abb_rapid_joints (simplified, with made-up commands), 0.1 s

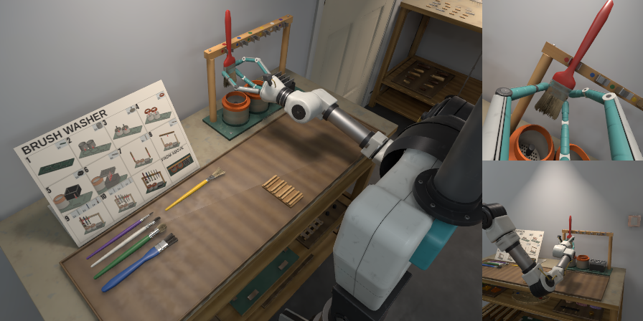R joints 7 34 2 98 -137 11 -98, 727 -340 210, 100 7 4, 7 -100 0, 39, tips 0 -39 200, 11 15 196, -13 14 195. Torso joints 380. Base. Camera -30 386 851, 49 -50 -72, -70 -71 2
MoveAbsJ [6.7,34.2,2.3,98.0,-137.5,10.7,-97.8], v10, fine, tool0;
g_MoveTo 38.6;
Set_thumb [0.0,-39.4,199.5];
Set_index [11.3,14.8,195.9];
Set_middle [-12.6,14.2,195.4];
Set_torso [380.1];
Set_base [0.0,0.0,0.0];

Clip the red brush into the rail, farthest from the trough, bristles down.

MoveAbsJ [7.4,34.8,1.7,97.5,-137.0,10.7,-97.5], v30, fine, tool0;
g_MoveTo 23.8;
Set_thumb [0.0,-9.8,192.6];
Set_index [13.2,-4.9,193.1];
Set_middle [-13.3,-3.5,192.6];
Set_base [0.0,-0.1,0.0];
